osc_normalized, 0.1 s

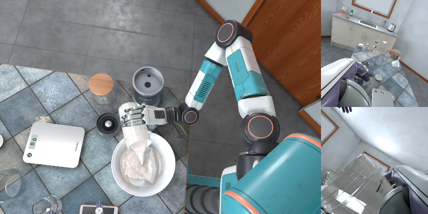R 392 -234 1054, 75 25 -61, 61 8 79, 82, tips 16 -1 123, 20 100 120, 4 91 123, -12 92 119, -28 103 97. L 487 60 1341, 16 -81 -57, -95 -28 12, 93, tips 15 10 122, 21 -103 119, 4 -105 123, -13 -106 119, -28 -101 98. Camera 364 7 2013, -7 -33 -94, -99 -11 11

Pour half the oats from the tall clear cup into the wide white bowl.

[0.002, 0.000, -0.001, 0.000, 0.000, 0.000, -0.44, 0.000, 0.000, 0.000, 0.000, 0.000, 0.000, 0.000, 0.000, 0.000, 0.000, 0.000, 0.000, 0.000, 0.000, 0.000, 0.003, 0.000, -0.001, 0.000, 0.000, 0.000, -1.00, 0.000, 0.000, 0.000, 0.000, 0.000, 0.000, 0.000, 0.000, 0.000, 0.000, 0.000, 0.000, 0.000, 0.000, 0.000]
